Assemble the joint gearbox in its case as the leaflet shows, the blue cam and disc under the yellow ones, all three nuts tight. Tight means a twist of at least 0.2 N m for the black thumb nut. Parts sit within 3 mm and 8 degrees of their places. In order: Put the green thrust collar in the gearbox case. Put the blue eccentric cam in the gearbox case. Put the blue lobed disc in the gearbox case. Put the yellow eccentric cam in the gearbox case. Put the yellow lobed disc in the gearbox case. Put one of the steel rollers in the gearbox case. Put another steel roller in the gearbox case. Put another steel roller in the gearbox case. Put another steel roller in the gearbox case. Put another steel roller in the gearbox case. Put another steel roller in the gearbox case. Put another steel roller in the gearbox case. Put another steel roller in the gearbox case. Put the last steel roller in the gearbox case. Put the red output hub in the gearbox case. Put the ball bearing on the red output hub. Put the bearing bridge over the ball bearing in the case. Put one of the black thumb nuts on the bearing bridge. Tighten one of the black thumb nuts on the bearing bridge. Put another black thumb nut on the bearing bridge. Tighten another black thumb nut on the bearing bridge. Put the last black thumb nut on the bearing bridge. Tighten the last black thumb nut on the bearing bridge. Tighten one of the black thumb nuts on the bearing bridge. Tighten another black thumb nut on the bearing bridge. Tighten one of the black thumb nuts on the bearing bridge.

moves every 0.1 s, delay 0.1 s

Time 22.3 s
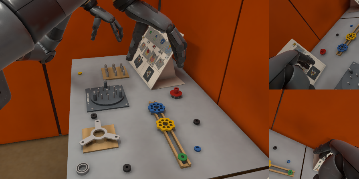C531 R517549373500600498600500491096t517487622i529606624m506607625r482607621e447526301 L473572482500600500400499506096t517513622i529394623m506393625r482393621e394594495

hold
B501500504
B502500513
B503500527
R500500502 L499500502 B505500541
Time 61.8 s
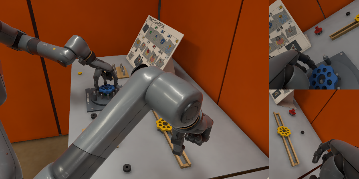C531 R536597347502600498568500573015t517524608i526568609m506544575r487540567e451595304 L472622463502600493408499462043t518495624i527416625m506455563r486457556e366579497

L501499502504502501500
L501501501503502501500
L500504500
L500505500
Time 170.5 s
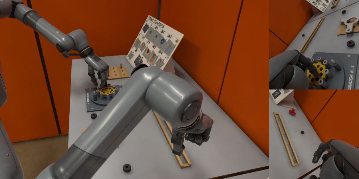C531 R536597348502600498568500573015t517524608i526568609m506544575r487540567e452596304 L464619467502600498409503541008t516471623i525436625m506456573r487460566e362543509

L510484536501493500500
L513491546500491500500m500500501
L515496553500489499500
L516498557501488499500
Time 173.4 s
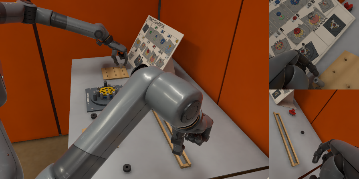C531 R536597348502600498568500573015t517524608i526568609m506544575r487540567e452596304 L484627537505600501400505492013t516474623i525433625m506456575r487460567e379551508

Lt501497500i500503500
Lt501496500i500504500
Li500504500
Lt500497500i500504500
Lt500497500i500504500
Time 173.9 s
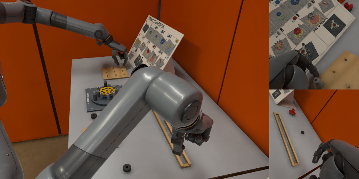C531 R536597348502600498568500573015t517524608i526568609m506544575r487540567e452596304 L484627537505600501400505492007t517470623i525438625m506456575r487460567e379551508

Li500504500
Lt500497500i500505500
hold
L500499500t500499500i500502499
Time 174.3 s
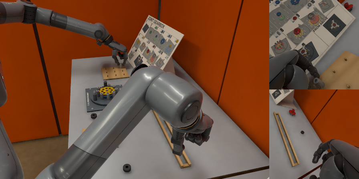C531 R536597348502600498568500573015t517524608i526568609m506544575r487540567e452596304 L484627537505600501400505492003t517468623i525441625m506456575r487460567e379550508

L500496500t501496499i500505498m500500498r500500499
L499491499t501492497i499509496m500500497r500500497
L499483496t501491497
L498475490500502500500t501490498i499509497m500500497r500500497
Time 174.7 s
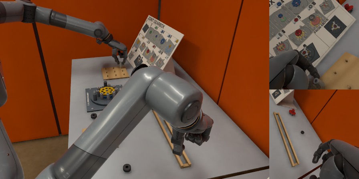C531 R536597348502600498568500573015t517524608i526568609m506544575r487540567e452596304 L484624537505600501400505492001t516467623i524443624m506456573r487460565e378550508

L495468479500504501500t502491498m500500497r500500497
L492465467500506501500m500500497r500500497e482477504
L489467454500509501500m500500497r500500497e480475503
L486473445500511502500
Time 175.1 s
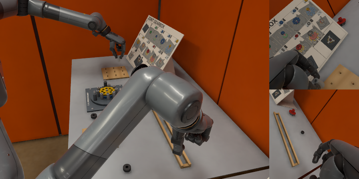C531 R536597348501600498568500573015t517524608i526568609m506544575r487540567e452596304 L481611526504600501400504499001t516467623i524442625m506456569r487460561e372542509

L486480441500512502500m500500497r500499497
L486488440500512502500
L486497439500512502500m500500497r500499498
L485505439500512502500
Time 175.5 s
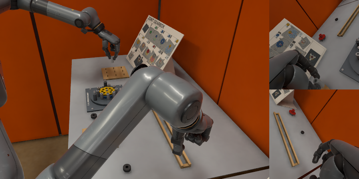C531 R536597348502600498568500573015t517524608i526568609m506544575r487540567e452596304 L474603497502600502402502519001t516467623i524442625m506456566r487459558e363535509

L485513441500511502500
L486519446500510501500m500499499r500499499
L489524456500509501500
L492525469499507501500
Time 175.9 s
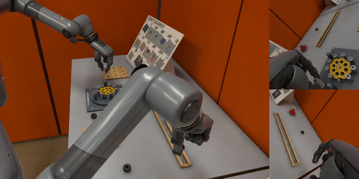C531 R536597348502600498568500573015t517524608i526568609m506544575r487540567e452596304 L468611475500600503406499533001t516467623i524442625m506455564r486458557e364539509

L496520483
L498512492500502500500
L499505497500501500500
hold
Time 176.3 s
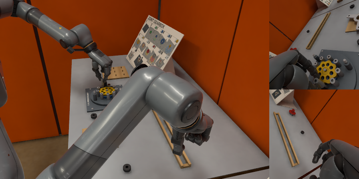C531 R536597348502600498568500573015t517524608i526568609m506544575r487540567e452596304 L467617470500600503407499537001t516467623i524442625m506455564r486458556e365543509

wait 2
L500500500t503491498
L501501500501500500500
L501503499
L500504500
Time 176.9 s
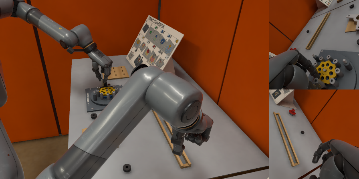C531 R536597348502600498568500573015t517524608i526568609m506544575r487540567e452596304 L468617469500600503407499537001t516467623i524442625m506455564r486458556e366544509

L499504501
L499504501
L499504501
L500505500
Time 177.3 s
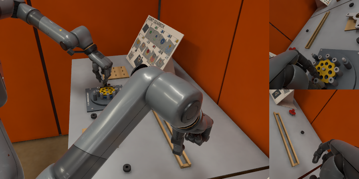C531 R536597348502600498568500573015t517524608i526568609m506544575r487540567e452596304 L467619470500600503407499537001t516466623i524442625m506455564r486458556e365545509

L500506500e503499500
L500506500e502500500
L500504500
hold
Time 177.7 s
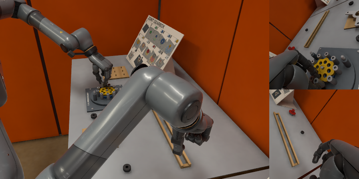C531 R536597348502600498568500573015t517524608i526568609m506544575r487540567e452596304 L467622470500600503407499537001t516467623i524442625m506455564r486458556e366545509

L499502501499500499500
L499503502496500497500
L499502502496500497500
hold
